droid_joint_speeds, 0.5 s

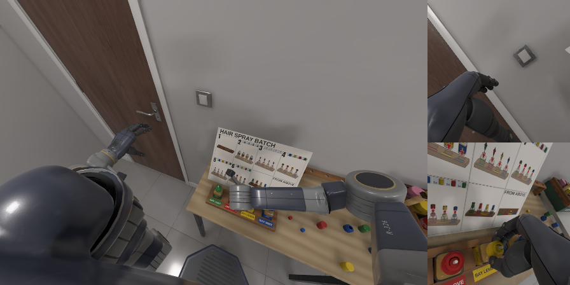R joints 5 72 -114 100 46 -99 147, 378 -36 103, -1 3 -100, 75 -66 -3, 21, tips 14 28 124, 24 65 126, 6 63 125, -10 43 56, -22 42 51. L joints 95 6 -18 114 78 -81 -58, 365 452 293, 71 1 -71, -71 -1 -71, 96, tips 15 12 123, 21 -106 124, 4 -106 125, -13 -107 122, -28 -104 102. Torso joints 733. Base. Camera 106 31 733, 62 26 -74, 39 -92 0

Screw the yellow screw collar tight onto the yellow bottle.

[0.18, 0.23, -0.32, 0.29, -0.32, 0.52, -0.49, 0.68, -0.008, -0.052, 0.013, 0.005, 0.033, 0.008, 0.000, 0.029, 0.007, 0.000, 0.000, 0.000, 0.000, 0.000, 0.000, 0.00, 0.00, 0.00, 0.00, 0.00, 0.00, 0.00, 0.00, 0.000, 0.000, 0.000, 0.000, 0.000, 0.000, 0.000, 0.000, 0.000, 0.000, 0.000, 0.000, 0.000, 0.000, 0.000, -0.001, 0.000, 0.000, 0.000]
